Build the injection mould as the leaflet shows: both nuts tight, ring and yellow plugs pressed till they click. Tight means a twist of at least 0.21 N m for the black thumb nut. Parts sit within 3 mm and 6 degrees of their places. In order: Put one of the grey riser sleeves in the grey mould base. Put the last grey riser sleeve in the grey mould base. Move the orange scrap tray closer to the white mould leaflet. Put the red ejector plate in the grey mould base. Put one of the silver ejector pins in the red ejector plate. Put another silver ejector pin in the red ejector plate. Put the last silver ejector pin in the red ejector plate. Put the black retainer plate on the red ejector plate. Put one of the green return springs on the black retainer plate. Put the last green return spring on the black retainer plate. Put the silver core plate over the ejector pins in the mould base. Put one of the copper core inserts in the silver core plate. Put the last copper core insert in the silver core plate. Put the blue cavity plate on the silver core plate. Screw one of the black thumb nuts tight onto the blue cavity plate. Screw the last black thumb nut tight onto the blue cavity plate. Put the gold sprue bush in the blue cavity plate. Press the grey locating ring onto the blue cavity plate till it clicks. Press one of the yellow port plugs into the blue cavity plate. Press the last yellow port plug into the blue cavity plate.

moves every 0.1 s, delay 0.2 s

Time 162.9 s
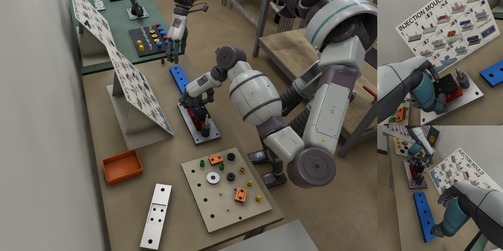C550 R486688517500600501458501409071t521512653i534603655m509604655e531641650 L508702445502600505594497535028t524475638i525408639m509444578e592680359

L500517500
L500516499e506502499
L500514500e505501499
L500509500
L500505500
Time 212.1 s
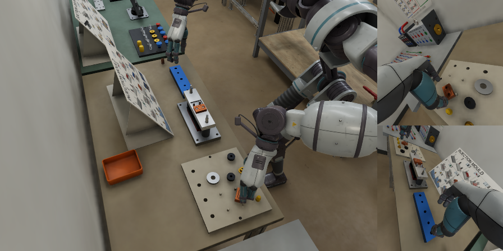C550 R487688517500600501458501409071t521512653i534603655m509604655e531641650 L547703354500600500530500595035t522480654i521404655m508446592e660618344

L491529503t500492500i501505500
L496521500
L500511500500500500500i500505500
Lt500501500i500505500
Li500505500
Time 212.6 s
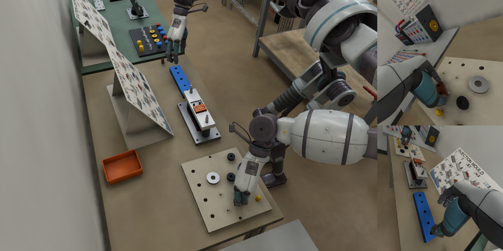C550 R486688517500600501458501409071t521512653i534603655m509604655e531641650 L544713355501600500530500595027t522474654i522408655m508446592e655624342

Lt500499500i500501500
Lt500490498i501508498m500500499
Lt501480496i502516496m500500496
Lt502475494i503523494
Lm500500496
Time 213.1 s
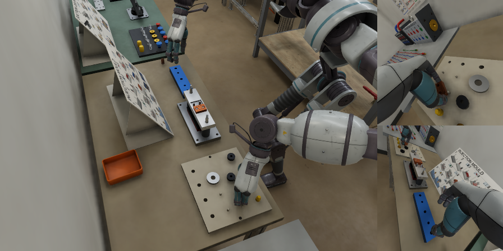C550 R486688517500600501458501409071t521512653i534603655m509604655e531641650 L544713355501600500530500595024t522473653i522412654m508446591e655624342

Lm500500496
Lm500500496
Lm500500496
L500495500m500500496
L500488500
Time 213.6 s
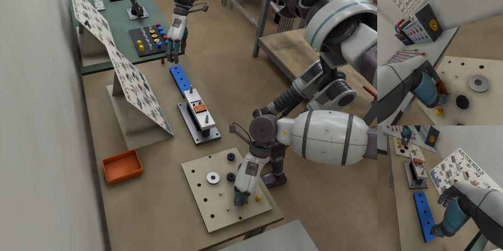C550 R486688517500600501458501409071t521512653i534603655m509604655e531641650 L544713355501600500530500595023t522472653i522412654m508446585e655624342

L500482500m501500496
L500480500
L500484500
L500491500m500499498
hold
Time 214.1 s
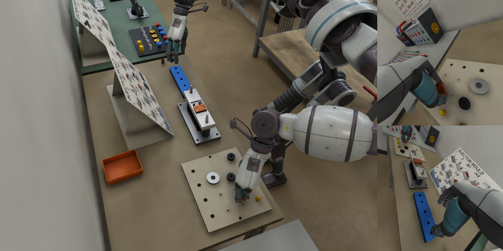C550 R486688517500600501458501409071t521512653i534603655m509604655e531640650 L544706355500600500530500595023t522472653i522412654m509446580e657622343

hold
L499486502
L498472506500502500500
L493462519500506500500
L488464533500509500500
L483471545500512500500
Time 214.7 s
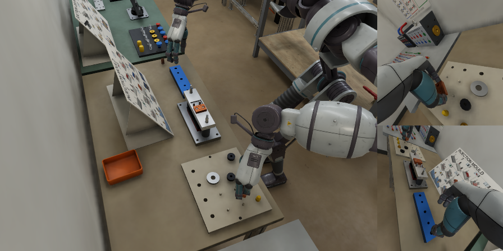C550 R486688517500600501458501409071t521512653i534603655m509604655e531640650 L543699356500600500532500595023t522472653i522412654m509445578e658620343

L480481551500514499500
L479487554500515499500
L479488555500516500500
L480488555500516500500
L479487554500515500500
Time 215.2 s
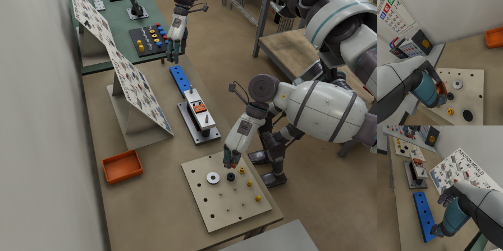C550 R486688517500600501458501409071t521512653i534603655m509604655e531641650 L534688380501600500552500585023t522472653i522412654m509445578e643633340

L479488554500515500500e446536505
L479488554500515500500e445532507
L479488555500515499500e441528510
L479487555500515499500
L480488555500515499500
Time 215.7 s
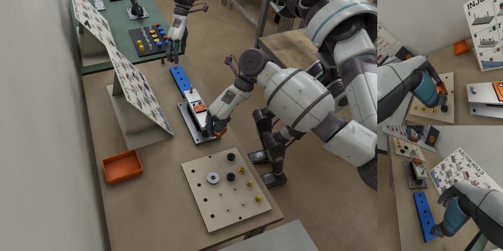C550 R486688517500600501458501409071t521512653i534603655m509604655e531641650 L524682407500600499573501568023t522472653i522412654m509445578e617650343

L480488555501515500500e442517520
L480488554501516500500e445502520
L480490553500515500500e448489518
L482503547500513500500e459489515
L485517539500511500500e472502513
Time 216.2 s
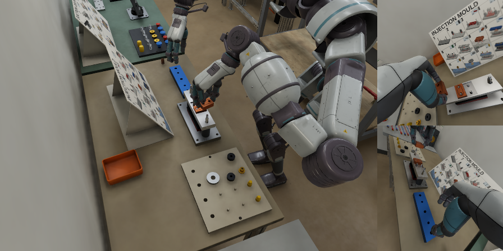C550 R486688517500600501458501409071t521512653i534603655m509604655e531641650 L513676434501600499588500547023t522472653i522412654m509445578e587655352

L491528524501507500500e489512508
L496529511501504500500
L500524502
L501516500
L501508500
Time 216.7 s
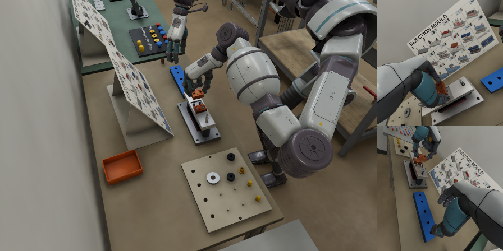C550 R486688517500600501458501409071t521512653i534603655m509604655e531641650 L508686448502600498594499534023t522472653i522412654m509445578e580659357

hold
hold
hold
hold
L500501500499499500500
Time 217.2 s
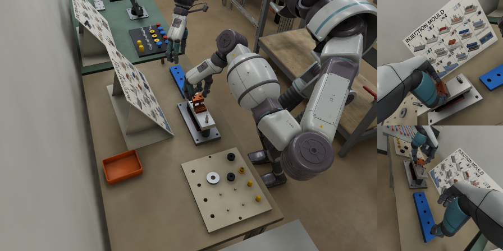C550 R486688517500600501458501409071t521512653i534603655m509604655e531641650 L508689448501600499594499534023t522472653i522412654m509445578e581660356

L499504500498499500500
L499505501497499500500
L499506501
L500506500498500499500
L500508499
L500508500
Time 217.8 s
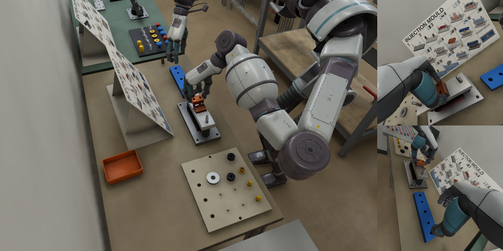C550 R486688517500600501458501409071t521512653i534603655m509604655e531641650 L507691448501600496594500535023t522472653i522412654m509445578e579661358

L500508500
hold
hold
L500499500
hold
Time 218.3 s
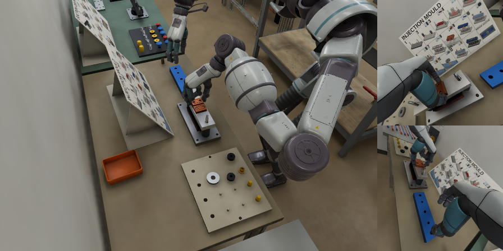C550 R486688517500600501458501409071t521512653i534603655m509604655e531641650 L508695448502600495594500535023t522472653i522412654m509445578e580663358

hold
L500501500t501488498i502512498
Lt500499500i500501500
Lt500501500i500499500
hold
Lt500501500i500499500
hold
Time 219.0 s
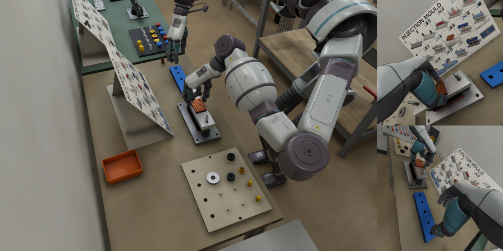C550 R486688517500600501458501409071t521512653i534603655m509604655e531641650 L508695448502600495594500535027t521474653i522410654m509445578e580663358

Lt500505500i499496500m500500501
Lt500508500i499493500m500501507
Lt500507500m500502509
Lt500503500i500498500m500502509
R500502499500502500500 L500493500m499500508
R501505497500507500500 L500479500t500499500i500501500e494487499
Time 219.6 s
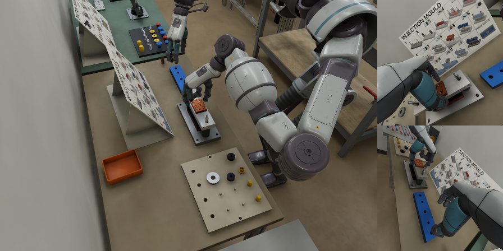C550 R486688517500600501458501409071t521512653i534603655m509604655e531641650 L508695448502600495594500535036t521481653i521403655m509447587e580663358

R502509495500513500500 L504466493501502500500m500499504
R502511493500518500500 L511460481501506500500
R503513492500520500500 L518468468501510500500e547480473
R504513491500520500500 L523483459501513500500
R504513491500519501500 L526498454501515500500
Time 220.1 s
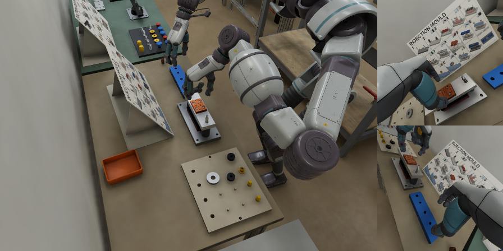C550 R487693515501600501438501421071t521512653i534603655m509604655e529643648 L511681442501600495596500528035t521481653i521404655m509446593e587654352

R502512492500518501500e490507489 L526502453502515500500
R502512493500518501500 L525502454502515500500
R502511493500517500500 L525502454502515500500
R503512493500517500500 L526503453502515500500
R502511494500515500500 L526503452502515500500
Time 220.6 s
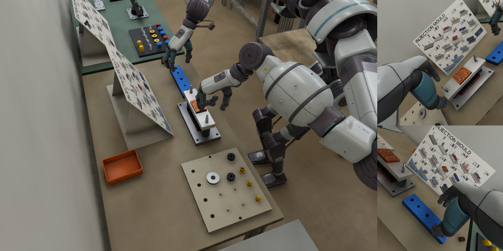C550 R488699511501600500417501445071t521512653i534603655m509604655e524648642 L524680420501600497600499503035t521481653i521404655m509446593e630639340

R502510495501513500500 L527503451502516500500e577445511
R501509496501510500500 L526508453502516500500e565447515
R501509496501508500500 L522522458502513500500
R500509498500505500500 L517537467502510500500
L510548480501506500500
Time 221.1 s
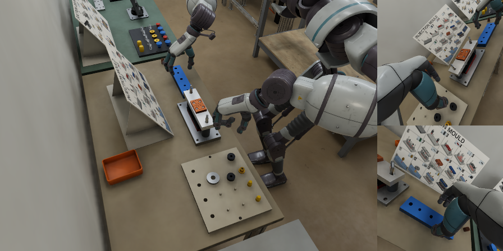C550 R489703509501600500407501464071t521512653i534603655m509604655e520653635 L537684397500600499597499477035t521481653i521404655m509446593e665615345

L504547490
L501537497500501500500
L501523499
R501500500 L501510501
hold
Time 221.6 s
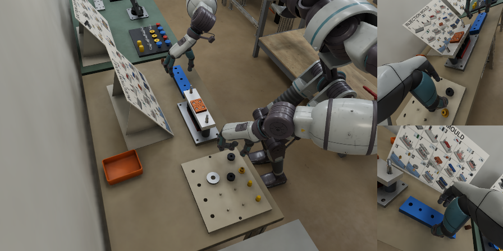C550 R489705509501600500406501465071t521512653i534603655m509604655e520654634 L539703392500600500596500471035t521481653i521404655m509446593e665614345

L500500500
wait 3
Li500499500
Lt500506501i502492502m499499510
Lt500517501i505482502m498488535
Lt500525500i506473500m498455556
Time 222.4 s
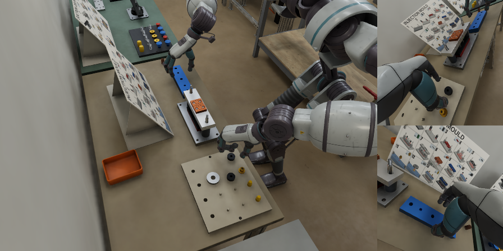C550 R489705509501600500406501465071t521512653i534603655m509604655e520654634 L540704392500600500596500471037t521481654i521402655m509446595e665614345

Lt501524498i508479498m501428549
Lt500519497i508485497m502445527
Li506493498m502463505
Lm501486500
Lt500501500
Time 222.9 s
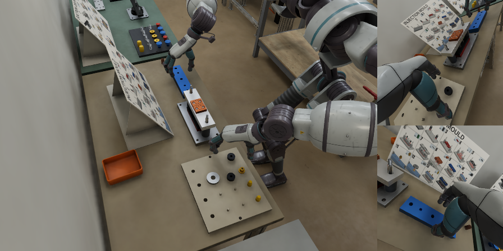C550 R489705509501600500406501465071t521512653i534603655m509604655e520654634 L540704392500600500596500471115t521513652i532376655m509379655e665614345

R500502499 Lt500493502i501500500m500503500
R501509496500500501500 Lt500489502i501505500m500509500
R503518493e497508493 Lt500487501i500508500m500512500
R502524494e498510494 Lt500488500i500508499m500511500
R501524497t500504500i500498500m500498500e501511497 Lt500490500m500511500
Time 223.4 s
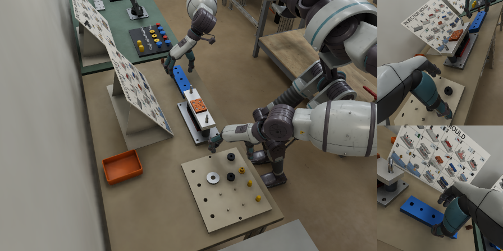C550 R490708507500600500406500465071t521512653i534603655m509604655e519655633 L540704392500600500596500471105t521504654i534379656m509379655e665614345

R500520500t500507500i500495500m500495500e503510500 Lt500490500i500505499m500511500
R500513501m500495500 Lt500490500i500507500m500511500
R500507501t500505500i500495500m500494500 Lt500489500i500510500m500511500
R500502500t500504500i500495500m500494500 Lt500490500i500511500m500511500
Ri500495500m500494500 L500500500t500491500i500511500m500511500
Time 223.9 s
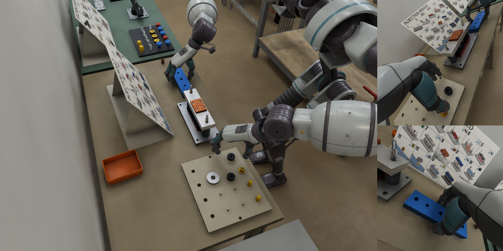C550 R490717507500600500406500465059t522519653i534598655m509599655e520659632 L540704392500600500596500471075t521488653i533390655m509396655e665614345

Rt500503500i500495500m500494500 Lt500491500i500511500m500511500
Rt500499500i500499500m500499499 Lt500492500i500511500m500505500
Rt501513498i499494499m500493498 Lt500498500i500507500m500501500
Rt502527495i499488498m499487496 Lt501494499m500505499
Rt503537490i498482496m499482494 Lt500501500m500502500
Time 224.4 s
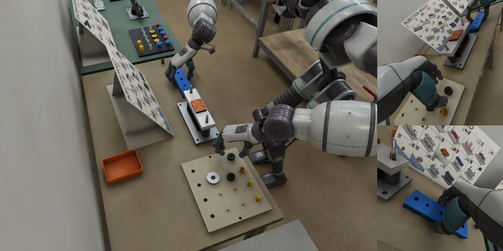C550 R490717507500600500406500465053t522521653i534594655m509594655e520659632 L540704392500600500596500471048t521476654i533406655m509408655e665614345

Rt503535491 Lt500498500i500504500m500502500
Rt503536490i498480496m499480494 Lt500492499i500506499m500504499
Lt501478495i499511498m500510497
Lt499500500i501500500m501500500
Lt499506501i501498501m500496501
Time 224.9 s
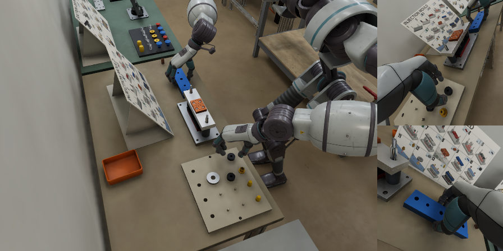C550 R490717507500600500406500465050t522523653i533593654m509593654e520659632 L540704392500600500596500471032t522467652i533413654m509415653e665614345

hold
Lt500505501
R500496500
R500488500
R500481500
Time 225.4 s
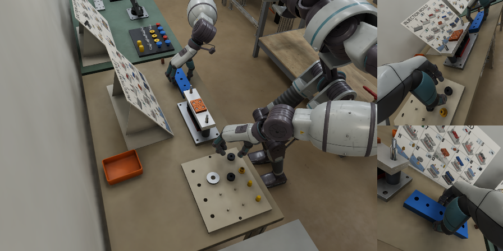C550 R490717507500600500406500465050t522523653i533593655m509593654e520659632 L540704392500600500596500471041t521473653i534411655m509411654e665614345

R501478500
R501480500
hold
hold
hold
